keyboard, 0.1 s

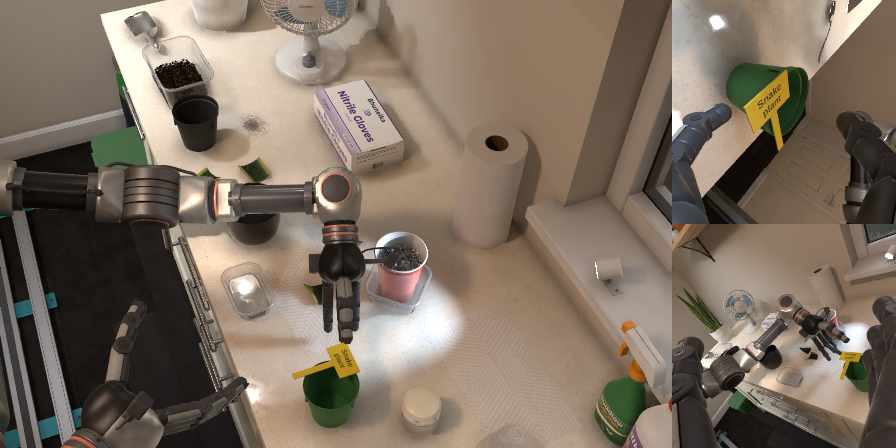R -173 892 587, 51 7 86, 76 42 -49, 126, tips 0 -75 145, 23 74 147, 0 74 147, -23 74 147. L 24 1204 834, 5 57 -82, 4 -82 -57, 83, tips 0 52 145, 23 -103 129, 0 -49 147, -23 -103 129. Camera 1324, 1 75 67, 100 -1 0

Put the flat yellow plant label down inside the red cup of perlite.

L> f2 s5
